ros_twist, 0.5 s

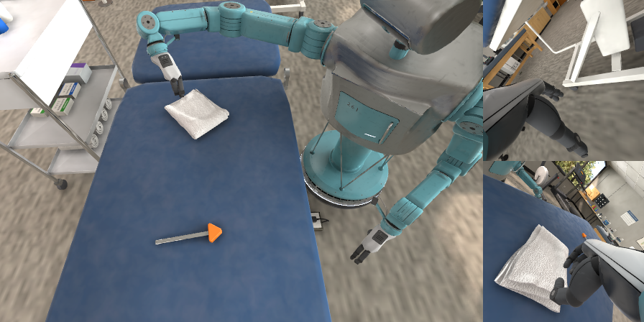R 555 -529 819, 8 6 -99, 29 95 8, 14, tips 18 26 107, 17 68 108, 6 43 74. L 429 260 445, -1 0 -100, -100 0 1, 96, tips 15 12 123, 21 -106 124, 4 -106 125. Camera 860 104 1402, -36 -39 -85, -68 73 -5

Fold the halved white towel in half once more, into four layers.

right_twist: {linear: {x: -0.034, y: -0.013, z: -0.010}, angular: {x: 0.02, y: -0.01, z: 0.09}}
right_gripper: {position: 0.015}
right_thumb: {thumb_x: 0.000, thumb_y: 0.000, thumb_z: 0.000}
right_index: {index_x: 0.000, index_y: 0.000, index_z: 0.000}
right_middle: {middle_x: 0.000, middle_y: 0.000, middle_z: 0.000}
left_twist: {linear: {x: 0.000, y: 0.000, z: 0.000}, angular: {x: 0.00, y: 0.00, z: 0.00}}
left_gripper: {position: 0.096}
left_thumb: {thumb_x: 0.000, thumb_y: 0.000, thumb_z: 0.000}
left_index: {index_x: 0.000, index_y: 0.000, index_z: 0.000}
left_middle: {middle_x: 0.000, middle_y: 0.000, middle_z: 0.000}
